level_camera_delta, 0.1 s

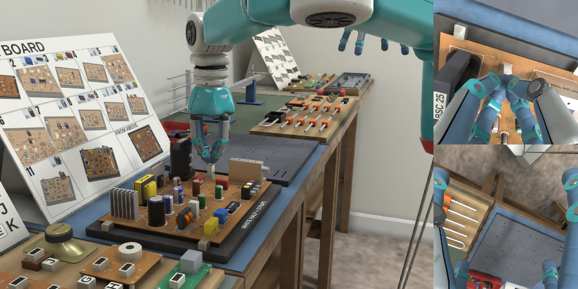R 347 86 1098, 0 100 0, -64 0 -77, 126, tips 0 -73 123, 72 0 123, 0 72 123, -72 0 123. L -11 253 830, 0 100 0, 76 0 65, 0, tips 0 5 124, 6 0 124, 0 -6 124, -6 0 124. Base. Camera 296, 0 27 96, 100 0 0

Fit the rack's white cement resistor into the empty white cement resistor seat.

R501500500500500500500 L501486500500500500501t500484490i478500484m500522485r522500485 B500500500
